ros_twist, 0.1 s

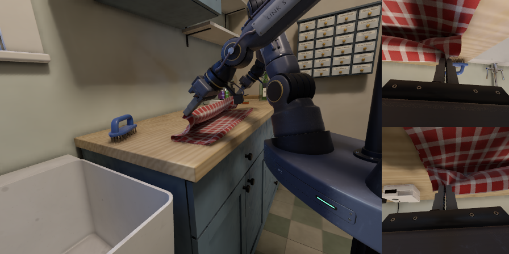R 33 -670 1015, 52 -42 -75, 64 77 1, 3. L 390 -247 1015, 56 -47 -68, 64 76 0, 3. Camera 474 313 1095, -15 -96 -23, -98 17 -8

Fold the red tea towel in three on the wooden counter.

right_twist: {linear: {x: -0.096, y: 0.086, z: -0.106}, angular: {x: -0.24, y: -0.17, z: 0.04}}
right_gripper: {position: 0.006}
left_twist: {linear: {x: -0.087, y: 0.079, z: -0.109}, angular: {x: -0.10, y: -0.16, z: -0.04}}
left_gripper: {position: 0.004}
